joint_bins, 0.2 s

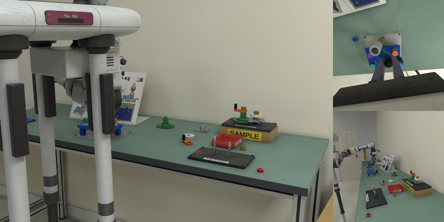R joints -96 103 77 96 76 102 156, 590 365 213, 0 0 -100, 36 -93 0, 21. Torso joints 638. Base. Camera -543 -990 500, 73 65 -21, 67 -75 1

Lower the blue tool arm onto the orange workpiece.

127 127 128 130 129 126 128 2 128 128 128 128
